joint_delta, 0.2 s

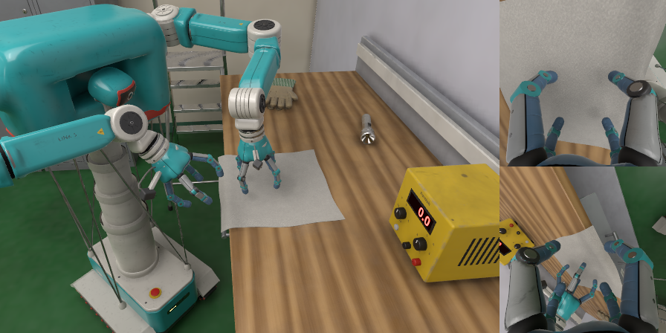R joints 80 45 -74 112 59 -57 -59, 492 -30 927, 43 44 -79, -83 53 -16, 85, tips 0 -50 123, 48 0 123, 0 48 123, -48 0 123. L joints 85 39 -82 88 -98 82 -23, 515 142 863, 10 10 -99, 1 -99 -10, 95, tips 0 55 123, 55 0 124, 0 -53 124, -54 0 124. Torso joints 401. Camera 935 -406 1413, -51 62 -60, 77 64 0

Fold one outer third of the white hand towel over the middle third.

R470509485512430541475495t500503500i497500500m500497500r503500500 L520519472634446536625471t500485499i480500499m500521498r522500498
